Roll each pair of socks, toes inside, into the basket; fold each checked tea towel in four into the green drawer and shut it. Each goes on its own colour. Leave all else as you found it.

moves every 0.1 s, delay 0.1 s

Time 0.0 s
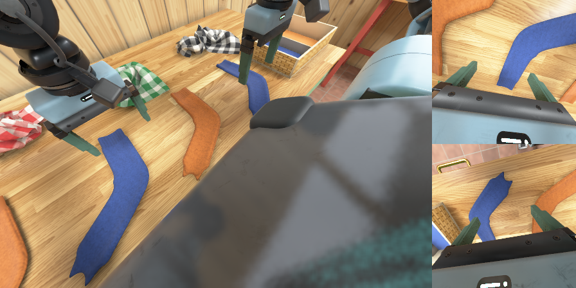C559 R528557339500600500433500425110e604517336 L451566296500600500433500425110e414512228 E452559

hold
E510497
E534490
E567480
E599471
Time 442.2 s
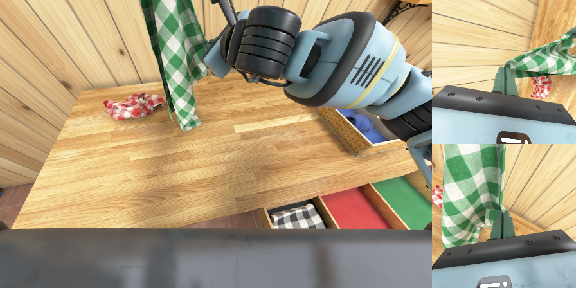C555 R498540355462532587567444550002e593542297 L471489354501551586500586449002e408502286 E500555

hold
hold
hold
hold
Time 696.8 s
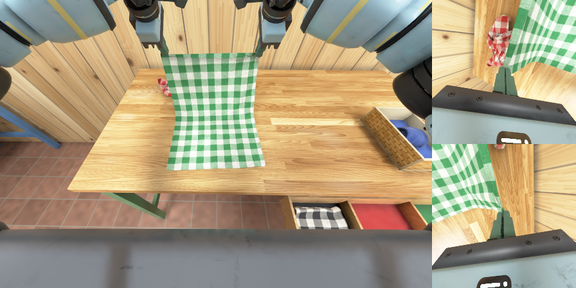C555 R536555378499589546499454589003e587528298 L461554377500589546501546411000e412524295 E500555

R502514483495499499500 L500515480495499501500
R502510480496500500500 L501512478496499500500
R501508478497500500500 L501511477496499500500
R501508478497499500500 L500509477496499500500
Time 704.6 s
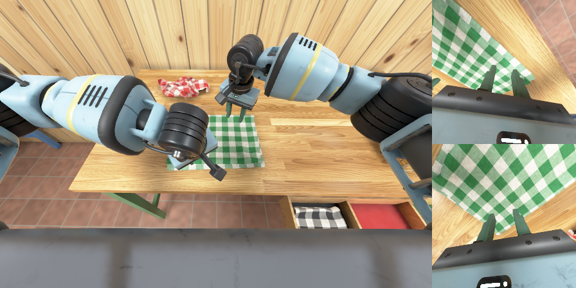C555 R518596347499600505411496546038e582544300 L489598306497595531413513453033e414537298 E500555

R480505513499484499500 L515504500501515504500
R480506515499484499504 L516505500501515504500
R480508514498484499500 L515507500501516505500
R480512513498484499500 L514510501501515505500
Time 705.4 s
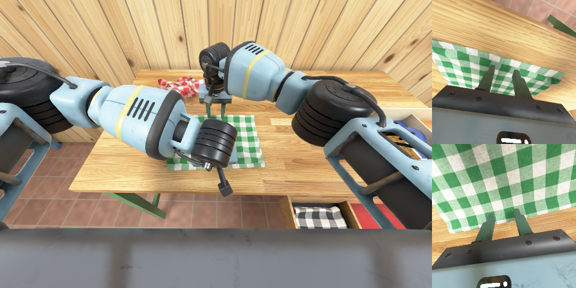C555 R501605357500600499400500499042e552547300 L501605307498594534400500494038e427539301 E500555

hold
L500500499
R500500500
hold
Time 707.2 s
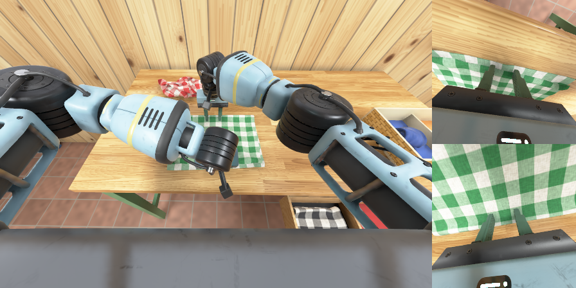C555 R499611360500600500400500497042e546550299 L502610307498594534400500496038e429541301 E500555

R500504500 L500503501
L500504502
R501504501 L500504502499500500500
hold
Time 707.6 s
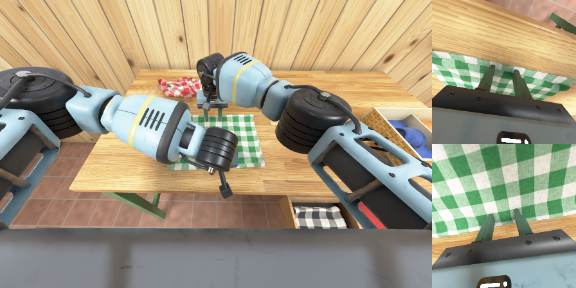C555 R499611360500600500400500497042e546550299 L502611308498594535400500496038e429542301 E500555

L500503501
hold
R500504501
hold
R501504500500500501496 L500503501500500500495
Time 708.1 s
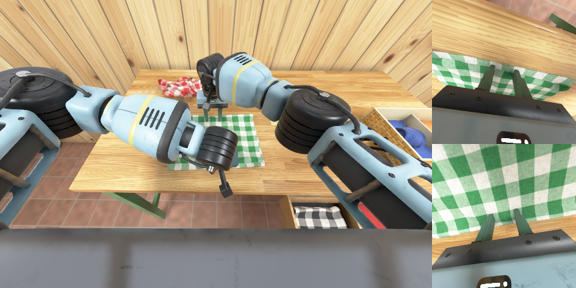C555 R499612360500600500400500497042e545550299 L502611308498594534400500496038e428542301 E500555

hold
hold
R500503501
R500503501499500500496 L499504501500500500497
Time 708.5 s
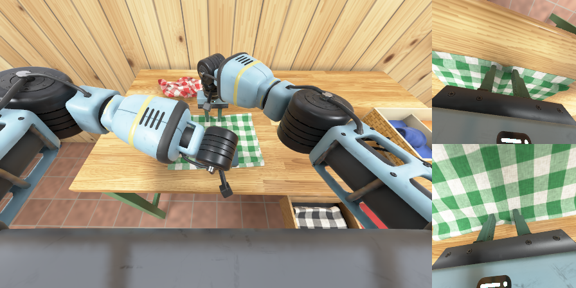C555 R499612360499600500400499497038e547550299 L502611308498594534400500496034e429542301 E500555

hold
R500504500500500500496 L500503501500500500496
hold
R500504500500500500496 L500503501500500500497
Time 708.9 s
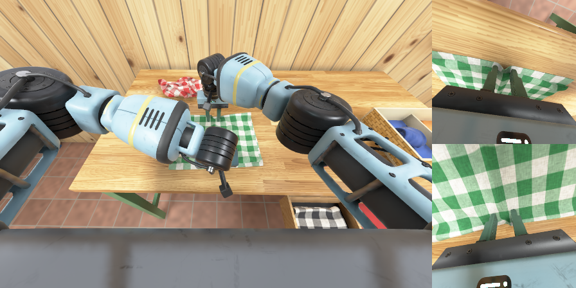C555 R499612360499600500400499497031e546550299 L502611308499594534400500496027e428542301 E500555

hold
R500503501500500500495 L499504500499500500496
hold
R500504500500500500496 L500503500500500500496
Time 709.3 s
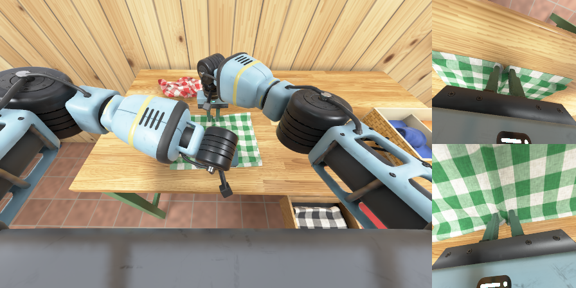C555 R499612360500600500400500497023e546550299 L502611308499594534400500496020e428542301 E500555

hold
R500504500499500500496 L500504500499500500497
hold
R500504501500500500495 L499504500499500500496
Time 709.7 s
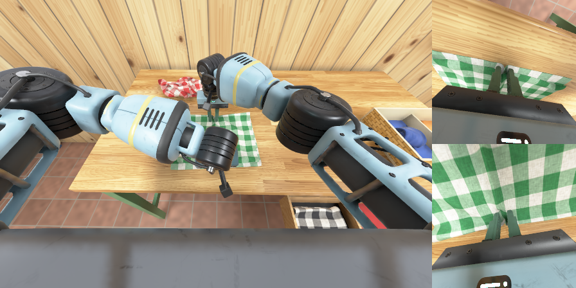C555 R499612360500600500400500497016e546550299 L502611308499594534400500496014e428542301 E500555

hold
R501503501500500500497 L500503500500500500497
hold
R500504500500500500497 L500504500499500500497
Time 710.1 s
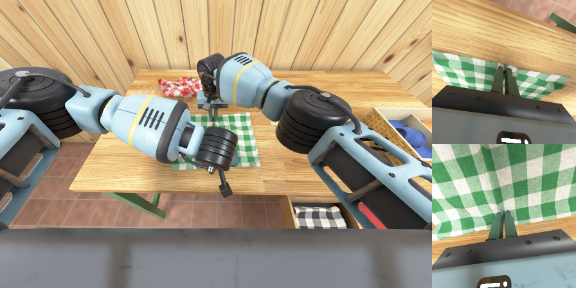C555 R499612360500600500400500496007e546550299 L502611308498594535400500496006e428542301 E500555

hold
hold
hold
hold
hold
hold
L500503500
hold
L500504500
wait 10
L500503500
hold
L500504500
hold
hold
hold
hold
hold
hold
hold
L500503500
hold
L500504500
hold
hold
hold
hold
hold
hold
hold
L500503500
hold
L500504500
hold
hold
hold
hold
hold
hold
hold
L500503500
hold
L500504500
hold
hold
hold
R501502501 L500502500
R501500501 L500500500
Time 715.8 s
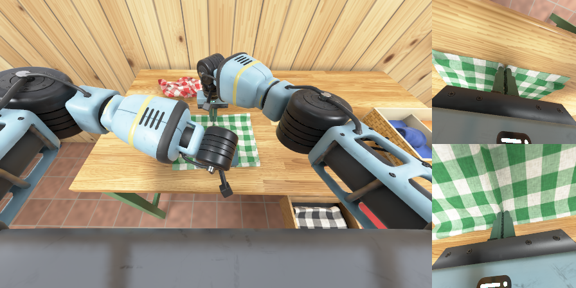C555 R499612360500600500400500496002e546550299 L502611308498594534400500496004e428542301 E500555

R500498501 L500498501
R500495501 L500495501
R501492500 L500491500
R501490500 L500489500499500500500
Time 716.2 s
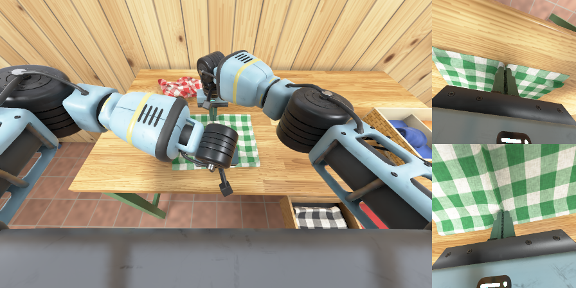C555 R499610360500600500400500496002e546549299 L502609308499594534400500496004e428541301 E500555

R501487500501500500500 L500487500498500500500
R500484499 L500485500498500500500
R500483500501500500500 L500484500498500500500
R500483500501500500500 L500485500498500500500
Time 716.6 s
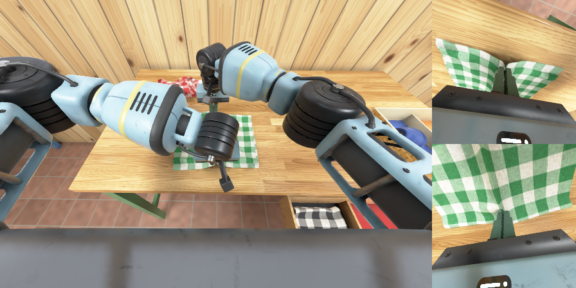C555 R500604360500600501400500496002e549547300 L502603308499595531400500496004e427538301 E500555

R500483500501500500500 L500485500498500500500
R500484500501500500500 L500486500498500500500
R499490499 L500491500
hold
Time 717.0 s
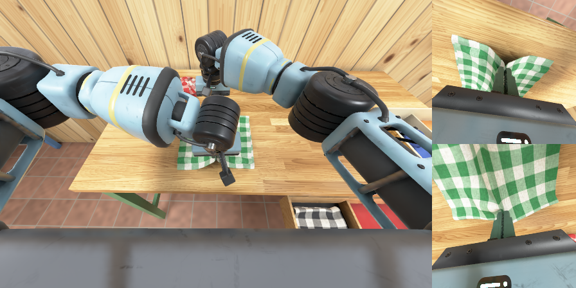C555 R499597360500600503400500496002e550543300 L502597308499596529400500496004e426535301 E500555

R500500500
hold
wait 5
R501492499 L501490499499500500500
R502483499 L502480498498501500500
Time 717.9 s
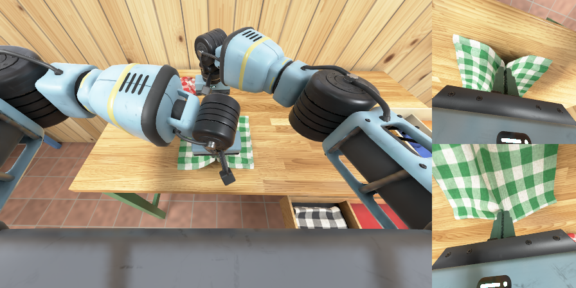C555 R499597360500600503400500496002e550542300 L502596308499596529400500496004e426534301 E500555

R502478499501501501500 L501476497498501500500
R501478499 L499478498497500500500
R501478499 L498478499497500500500
R500479498 L498479499497501500500
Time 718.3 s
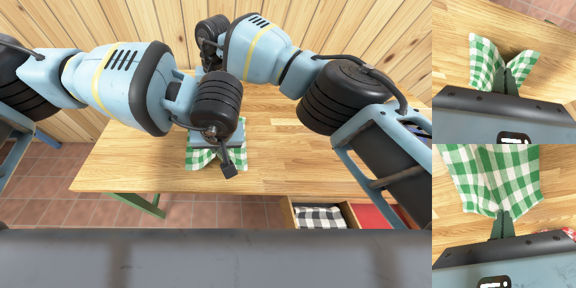C555 R500588359499600504400499497002e553538301 L502587307499597526400500497004e426530300 E500555

R501478497 L499479498
R501478497500501500500 L500478497498500500500
R501479495 L501479495498500501500
R501481492 L501481493498501501500
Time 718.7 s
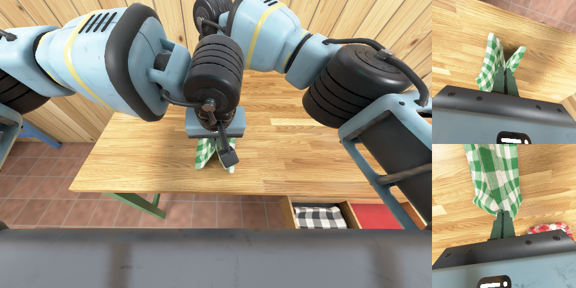C555 R500579358499600504400499498002e554533301 L502578306500597522400500498004e425525299 E500555

R501482488500501500500 L501483490498501500500
R501483485 L500484487498501500500
R502485484500501500500 L500485485
R502485484 L500486485499501500500
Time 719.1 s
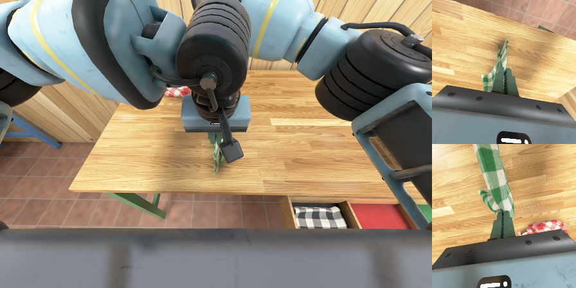C555 R501571353499600504400499499002e558529301 L502570302500598520400500499004e425521298 E500555

R503485484500501500500 L500486484498501500500
R503486485 L499486485
R503492490 L499491491
L500497497
